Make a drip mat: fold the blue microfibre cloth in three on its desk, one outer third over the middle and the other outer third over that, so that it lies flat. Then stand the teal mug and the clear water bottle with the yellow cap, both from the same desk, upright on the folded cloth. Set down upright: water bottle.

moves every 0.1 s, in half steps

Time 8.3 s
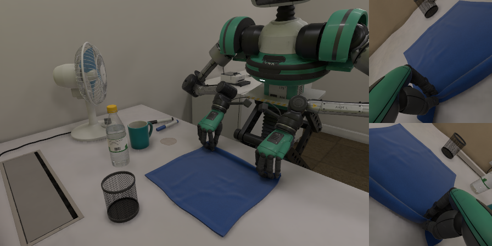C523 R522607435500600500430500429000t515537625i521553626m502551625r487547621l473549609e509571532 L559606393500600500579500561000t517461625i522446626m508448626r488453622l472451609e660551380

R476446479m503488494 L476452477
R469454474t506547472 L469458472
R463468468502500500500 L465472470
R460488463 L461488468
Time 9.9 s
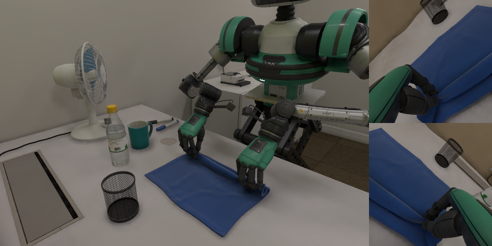C523 R505605419500600501430501429000t517537625i522552626m508551625r487547621l473549609e506569520 L542604378500600501579499561000t517461625i522446626m508448626r488453622l472451609e646556379

R500498500t501520491i498494496m497502498r500509501l497512502 L500498500t501482491i499506496m496499498r500492500l498489502
R498496498t499491499i499515500m498515500r498526502l499524501 L498496498t499511499i499486499m497484500r499476500l499478501
R496492496t499479500i500520500m500519500r500525499l501524499 L496494498t498522500i499482500m498478500r499475500l500478500
R492488495t499477500i500521499m500518500r501517499 L494490495t499525500i499480499m499480500r500483499l502485499
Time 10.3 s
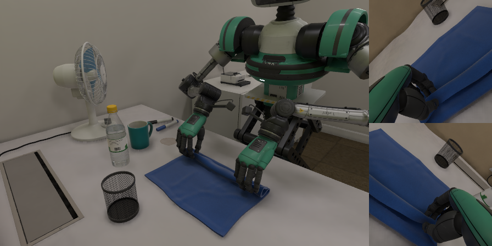C523 R505604419500600501430501429019t515530625i521565626m504565625r486570623l471571610e505569519 L542603377500600501579499561020t516469624i521434626m505433625r487432622l471431611e646556379

R491482493t500487500i500511499m500512500l501507499 L493484493t499514500i500489499m499491500r501492499l502492499
R483470486t500497499i500503499m500505500 L484474484t500503500i500497499m500498500r501497500l501496499
R473454475t500501500 L473460475m500501500
R458448463498500502500 L458454463498500500500e459488486
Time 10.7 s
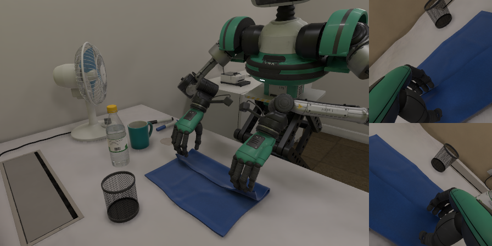C523 R502600417500600501430501429042t515518624i521576625m504576625r488576622l472578609e504568516 L539599375500600501579499561043t515483624i521424625m504424625r488424622l473423609e643555377

R443456450 L441458451e445488488
R430476440 L428474440e432494493
R421492431 L421492431
R423514433 L423516433
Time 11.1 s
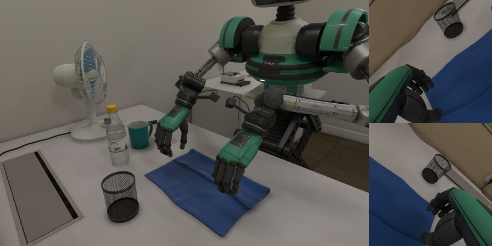C523 R488593404500600500430500429042t515519624i521576625m504576625r488576622l472578609e502563505 L525592362501600501579499561042t515482624i521425625m504425625r488424622l472423609e629554376

R432530440 L432532440
R450542456 L450542456
R469542472 L469540472
R483530486 L485530486
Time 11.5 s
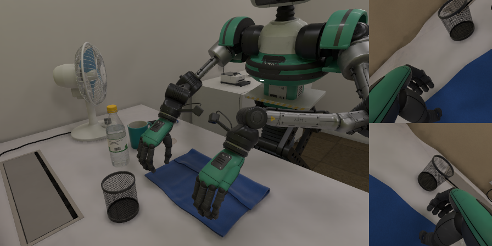C523 R477600394501600500430501429042t515519624i521576625m504576625r488576622l472578609e503561496 L514600353501600501579499561042t515482624i521425625m504425625r488424622l472423609e618555378

L494514495498500502500
L500504500
R500500502
hold
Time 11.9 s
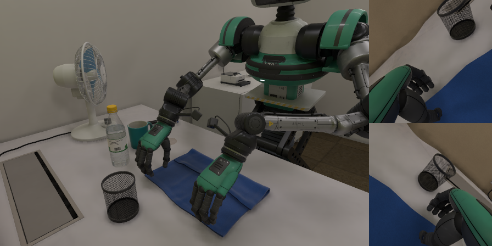C523 R476601393500600500430500429042t515519624i521576625m504576625r488576622l472578609e504562495 L513601352500600500579500561042t515482624i521425625m504425625r488424622l472423609e617555378

L500500500
R502504502 L500502500
R504516504 L502514502
R506530505 L502526504
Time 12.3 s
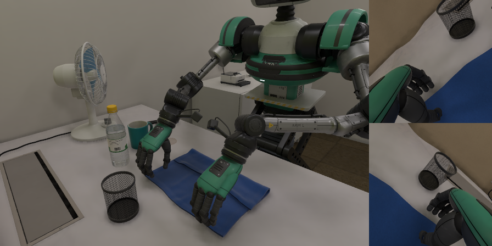C523 R477604394500600500430500429042t515519624i521576625m504576625r488576622l472578609e504562496 L514603352500600500579500561042t515482624i521425625m504425625r488424622l472423609e617556379

R506538505500498500500 L502532504
R504536502 L502528502
R502524502 L502522500
R502512500 L502512500
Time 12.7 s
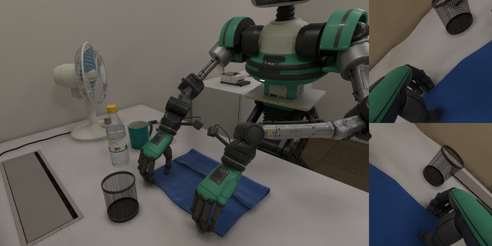C523 R477609394500600499431499428042t515519624i521575625m504576625r488576622l472578609e505564497 L514608352500600500579500561042t515482624i521425625m504425625r488424622l472423609e617558380

hold
R500508500
Rt501499500 L500508498
hold
Rt501502500i500498500m500498500r500496500l500498500 Lt500498500i500502500m500502500r500503500l500502500
Rt501504500i500496500m500495500r500494500l500495500 Lt500495500i500504500m500505500r500505500l500505500
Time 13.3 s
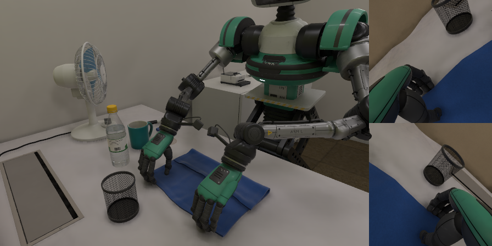C523 R477609394500600500431500428040t514519624i521574625m504574625r488573622l472577609e505564497 L514608353500600500579500561040t515481624i521426625m504426625r488426622l472424609e617558380

Ri500496500r500494500 Lr500505500
Rt501504500i500496500m500495500r500494500l500495500 Li500504500m500505500r500505500l500505500
R498510500t501504500i500496500m500496500r500494500l500495500 Lt500495500m500505500r500505500l500505500
Ri500496500m500495500r500494499l500495500 Li500503500m500505500r500505500l500505500
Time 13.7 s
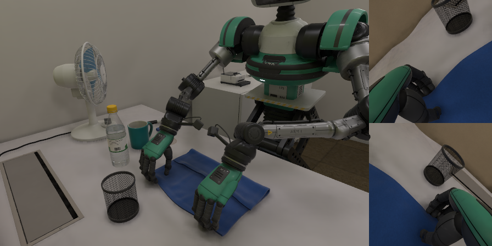C523 R478609394500600499431500428032t514521624i521569625m504568625r488565622l472570609e506564497 L514608353500600500579500561032t514479624i521430625m504433625r488433622l472431609e617558380

Rt501504500i500496500m500496500r500494499l500495500 Lt501495500i500503500m500505500r500505500l500505500
Rt501505500i500496500m500496500r500495500l500494500 Lt501494500i500503501m500505500r500505500l500505500
R498508500t501505500i500496500m500496500r500496500l501494500 L500510498i500503501m500505500r500505500l500506500
Rt501506500i500496500m500496500r500495500l501494500 Lt500494500i500505500m500505500r500505500l500506500
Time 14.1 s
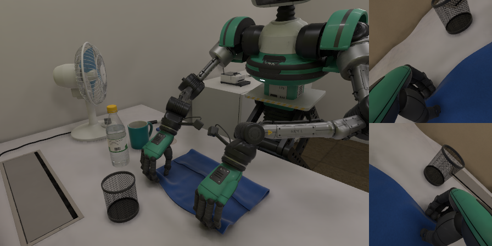C523 R478609394500600500431500428024t514524624i521564625m504563625r488559622l472562609e506564497 L514608353500600500579500561024t514476625i521434626m504439625r488439622l472438609e617558380

Rt501506500i500496500m500496500r500495500l500494500 Lt500493500i500507500m500505500r500505500l500506500
Rt500506500i500495500m500495500r500495500l500495500 Lt501498500i500506500m500505500r500505500l500506500
R498510500t500506500i500495500m500495500r500495500l500494500 L500508496i500506500m500505500r500505500l501506500
Rt500507500i500495500m500495500r500495500l500494500 Li500507500m500505500r500505500l501506500
